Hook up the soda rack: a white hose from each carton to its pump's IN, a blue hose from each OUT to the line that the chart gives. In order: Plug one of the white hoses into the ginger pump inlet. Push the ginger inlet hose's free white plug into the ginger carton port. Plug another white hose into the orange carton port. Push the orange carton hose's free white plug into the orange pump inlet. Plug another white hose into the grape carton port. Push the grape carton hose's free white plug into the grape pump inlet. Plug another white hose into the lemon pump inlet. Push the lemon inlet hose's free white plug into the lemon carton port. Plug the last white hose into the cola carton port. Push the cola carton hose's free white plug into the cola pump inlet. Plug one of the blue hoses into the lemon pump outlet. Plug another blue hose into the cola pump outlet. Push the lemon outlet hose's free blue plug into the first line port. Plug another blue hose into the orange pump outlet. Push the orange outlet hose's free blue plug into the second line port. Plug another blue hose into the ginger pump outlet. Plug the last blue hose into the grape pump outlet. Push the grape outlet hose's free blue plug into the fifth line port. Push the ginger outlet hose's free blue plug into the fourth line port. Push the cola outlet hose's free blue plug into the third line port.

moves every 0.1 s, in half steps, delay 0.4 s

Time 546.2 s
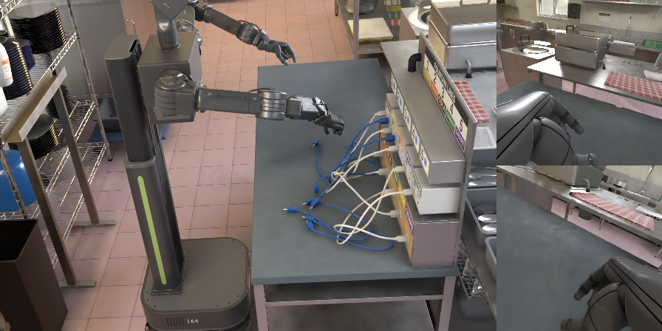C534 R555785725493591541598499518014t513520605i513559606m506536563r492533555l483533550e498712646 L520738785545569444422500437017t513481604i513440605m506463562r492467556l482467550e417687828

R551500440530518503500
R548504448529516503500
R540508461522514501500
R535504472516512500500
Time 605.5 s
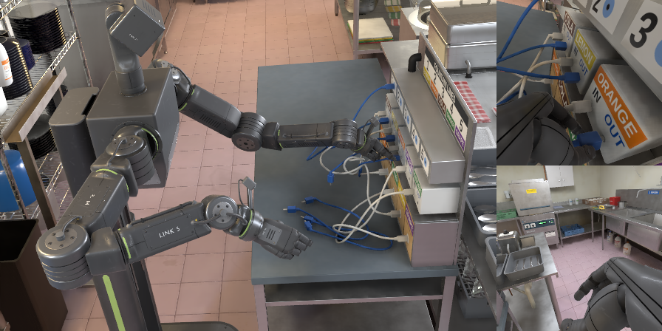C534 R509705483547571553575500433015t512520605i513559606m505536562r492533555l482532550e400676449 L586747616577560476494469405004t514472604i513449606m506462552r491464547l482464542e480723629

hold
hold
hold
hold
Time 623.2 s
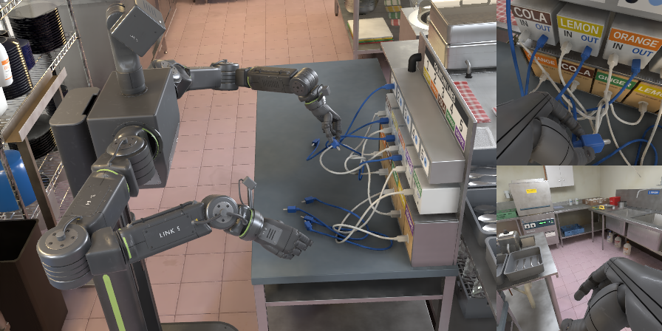C534 R509705483547571553575500433015t512520605i513559606m505536562r492533555l482532550e400677449 L545738633503574433431453446004t513473604i513450605m506462553r492465547l482465542e461703688

L515482518476466505500
L513482515476466507500
L513482515474464507500
L515482516474464505500
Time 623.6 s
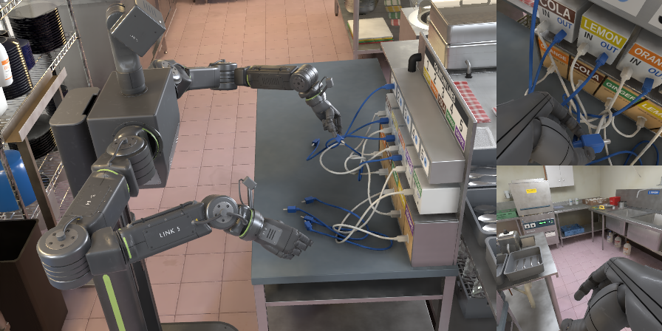C534 R509705483547571553575500433015t512520605i513559606m505536562r492533555l482532550e400677449 L548735636516562424445441440004t513473604i513450605m506462553r492465547l482465542e460703689

L515482516474464505500
L513482515474464505500
L513482515474466507500
L515482516474466507500
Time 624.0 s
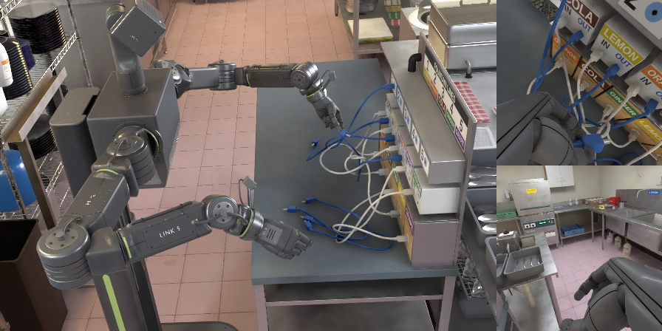C534 R509705483547571553575500433015t512520605i513559606m505536562r492533555l482532550e400677449 L550732638527554420457432440004t513473604i513450605m506462553r492465547l482465542e459704689

L520482519474466505500
L526480520472466504500
L525482518477472503500
L516488512
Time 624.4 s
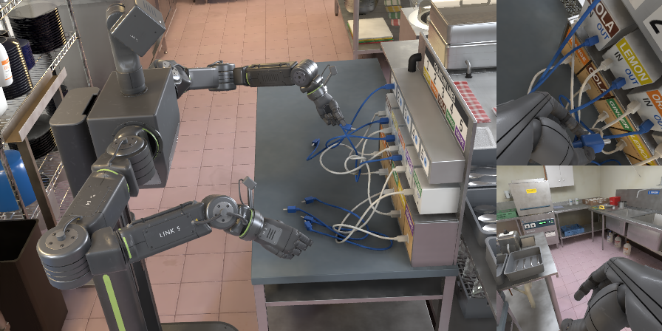C534 R509705483547571553575500433015t512520605i513559606m505536562r492533555l482532550e400677449 L554729641543542420473422444004t513473604i513450605m506462553r492465547l482465542e459704689

hold
hold
hold
hold
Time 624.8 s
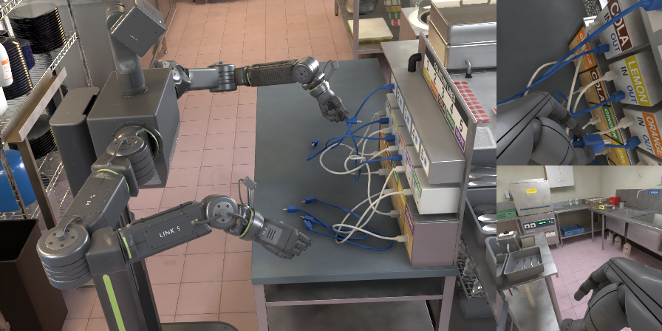C534 R509705483547571553575500433015t512520605i513559606m505536562r492533555l482532550e400677449 L558726643555533423483415451004t513473604i513450605m506462553r492465547l482465542e459705689

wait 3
L511492506490490500500
L526486514482480500500
L535482518475472503500
L539482519471468502500
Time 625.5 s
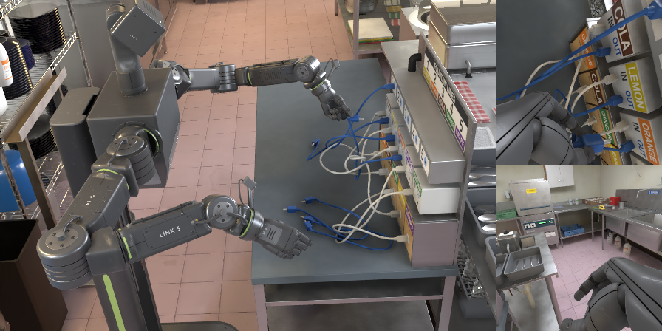C534 R509705483547571553575500433015t512520605i513559606m505536562r492533555l482532550e400677449 L559725644557532424485413453004t513473604i513450605m506462553r492465547l482465542e460705688

L541482517471468502500e520500482
L546482516471468502500
L552482514475472503500
L563484514479474502500
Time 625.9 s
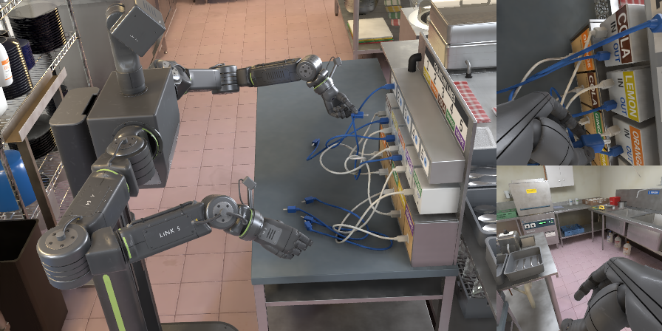C534 R509705483547571553575500433015t512520605i513559606m505536562r492533555l482532550e400677449 L563723646564525428490409460004t513473604i513450605m506462553r492465547l482465542e461706687

L570486509485480501500
L571490505490486500500
L562492499
L550494497
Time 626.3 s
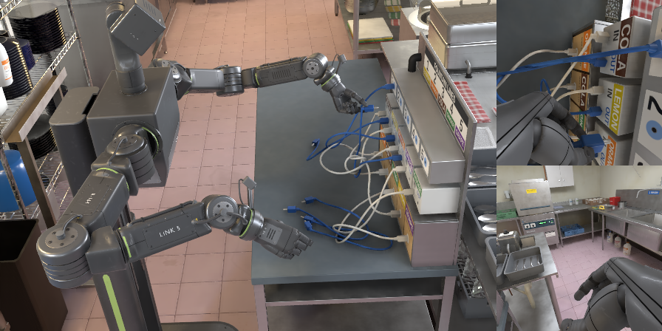C534 R509705483547571553575500433015t512520605i513559606m505536562r492533555l482532550e400676449 L572720649575515436497404473004t513473604i513450605m506462553r492465547l482465542e465706684

L531494497
L515496499
hold
hold
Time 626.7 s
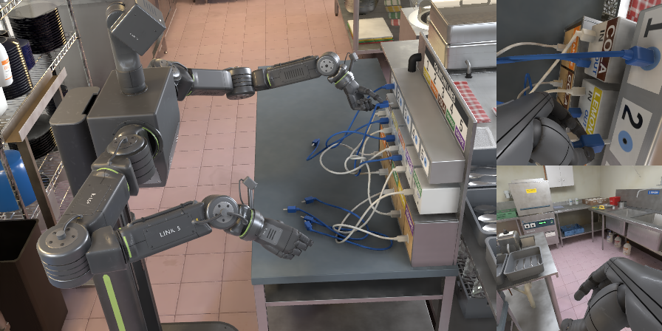C534 R510705483547571553575500433015t512520605i513559606m505536562r492533555l482532550e400676449 L583719650580512441499402479004t512473604i513450605m506462553r492465547l482465542e473705677

hold
hold
L500498500
L502498500
L504498501
